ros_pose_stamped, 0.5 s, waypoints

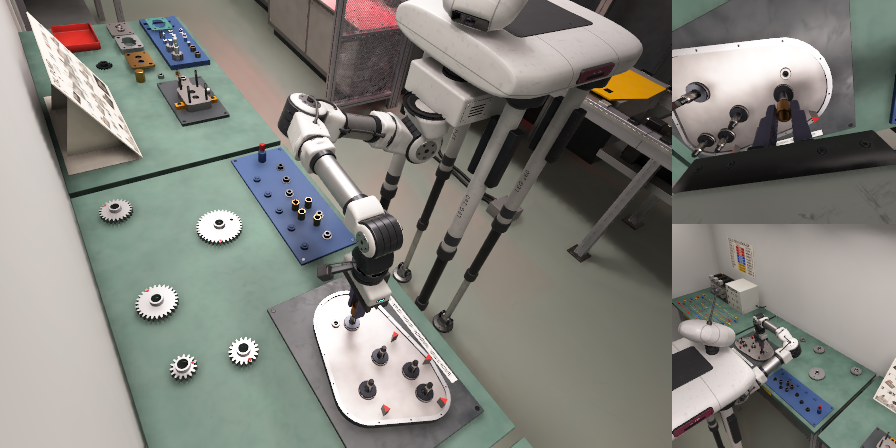R 631 314 80, 1 -1 -100, -12 -99 0, 19. Base. Camera 1008 650 832, -44 -53 -72, -84 53 13
pose: {position: {x: 0.6308, y: 0.3140, z: 0.0800}, orientation: {x: 0.998, y: -0.059, z: 0.003, w: 0.002}}
gripper: {position: 0.0189}
base: {forward: 0.0000, left: 0.0000, turn_left: 0.000}

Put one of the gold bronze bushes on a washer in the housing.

pose: {position: {x: 0.6311, y: 0.3142, z: 0.0517}, orientation: {x: 0.998, y: -0.060, z: 0.003, w: 0.002}}
gripper: {position: 0.0004}
base: {forward: -0.0001, left: -0.0002, turn_left: 0.000}
